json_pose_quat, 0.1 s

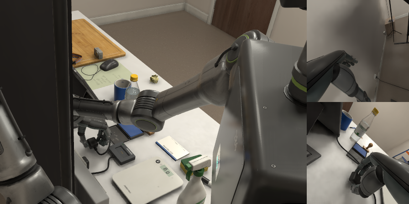R 540 -600 790, -6 6 -100, -71 -70 0, 38, tips 18 27 148, 25 83 149, 5 83 149, -15 83 145, -33 85 130. L 709 -27 1254, 0 0 -100, -100 0 0, 114, tips 18 13 147, 25 -124 148, 5 -124 149, -15 -125 145, -33 -123 122. Camera 235 470 1787, 7 -81 -58, -98 -16 11
{"right": {"position": [0.540, -0.600, 0.790], "rotation": [0.016, -0.922, 0.384, 0.041], "gripper": 0.038, "thumb": [0.018, 0.027, 0.148], "index": [0.025, 0.083, 0.149], "middle": [0.005, 0.083, 0.149], "ring": [-0.015, 0.083, 0.145], "little": [-0.033, 0.085, 0.130]}, "left": {"position": [0.709, -0.027, 1.254], "rotation": [0.000, 0.707, -0.707, -0.001], "gripper": 0.114, "thumb": [0.018, 0.013, 0.147], "index": [0.025, -0.124, 0.148], "middle": [0.005, -0.124, 0.149], "ring": [-0.015, -0.125, 0.145], "little": [-0.033, -0.123, 0.122]}}

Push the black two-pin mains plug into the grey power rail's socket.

{"right": {"gripper": 0.030, "thumb": [0.018, 0.031, 0.148], "index": [0.025, 0.078, 0.149], "middle": [0.005, 0.078, 0.149], "ring": [-0.015, 0.078, 0.145], "little": [-0.033, 0.080, 0.130]}}
